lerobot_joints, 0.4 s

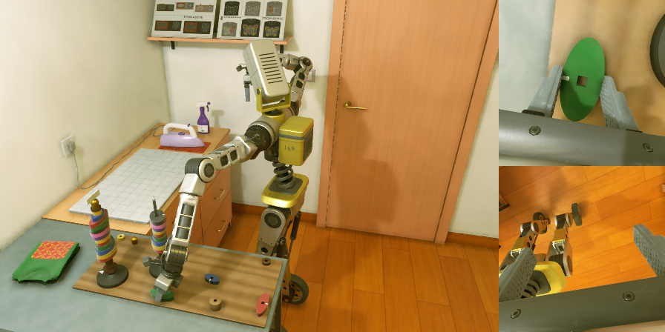R joints 1 118 36 120 -47 103 -136, 273 -297 1256, 0 0 -100, 0 -100 0, 110. L joints 122 75 132 57 54 49 -113, 165 732 867, 37 4 -93, 10 -99 0, 43. Torso joints 482. Base. Camera -535 1504 1894, 37 -80 -47, -91 -41 -2
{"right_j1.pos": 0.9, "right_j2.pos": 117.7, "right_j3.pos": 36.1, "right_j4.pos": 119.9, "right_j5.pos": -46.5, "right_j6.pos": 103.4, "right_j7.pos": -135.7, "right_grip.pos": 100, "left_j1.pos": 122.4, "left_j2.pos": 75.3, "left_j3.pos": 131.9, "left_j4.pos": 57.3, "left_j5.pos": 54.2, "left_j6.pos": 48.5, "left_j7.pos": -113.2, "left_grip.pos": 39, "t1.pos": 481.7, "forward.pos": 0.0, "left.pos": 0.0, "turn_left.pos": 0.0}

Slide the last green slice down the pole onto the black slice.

{"right_j1.pos": 0.9, "right_j2.pos": 117.6, "right_j3.pos": 36.1, "right_j4.pos": 119.9, "right_j5.pos": -46.6, "right_j6.pos": 103.4, "right_j7.pos": -135.7, "right_grip.pos": 100, "left_j1.pos": 131.6, "left_j2.pos": 64.9, "left_j3.pos": 114.5, "left_j4.pos": 70.0, "left_j5.pos": 66.4, "left_j6.pos": 50.9, "left_j7.pos": -115.0, "left_grip.pos": 30, "t1.pos": 481.7, "forward.pos": 0.0, "left.pos": 0.0, "turn_left.pos": 0.0}
